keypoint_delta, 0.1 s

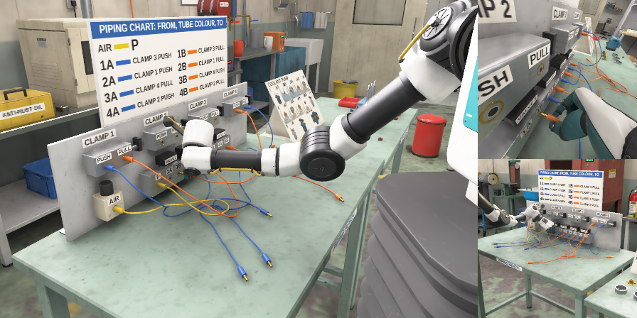R -146 469 1009, -41 89 19, 43 1 90, 0, tips 16 36 125, 17 58 126, 7 45 63, -10 43 56, -22 42 51. Base. Camera 528, 0 38 92, 100 -1 0

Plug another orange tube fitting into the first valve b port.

R498499501501500504498500496t502512496i501486495m500500500r500500500l500500500 B500500500
